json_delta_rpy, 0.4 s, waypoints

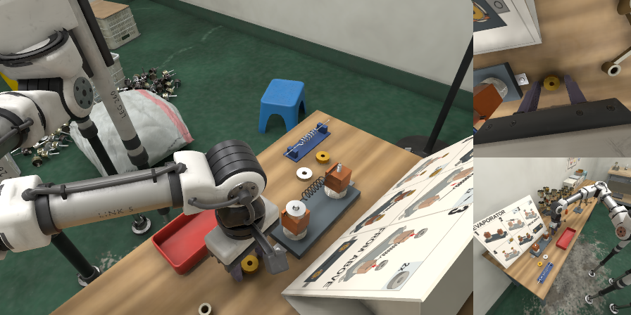R 685 -6 17, 0 0 -100, -16 -99 0, 48. Camera 870 -199 527, -48 53 -70, 80 60 -10

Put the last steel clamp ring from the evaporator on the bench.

{"arm": {"position": {"x": 3.0, "y": 2.8, "z": 80.4}, "rotation": {"roll": -1.3, "pitch": -5.8, "yaw": -7.2}}}
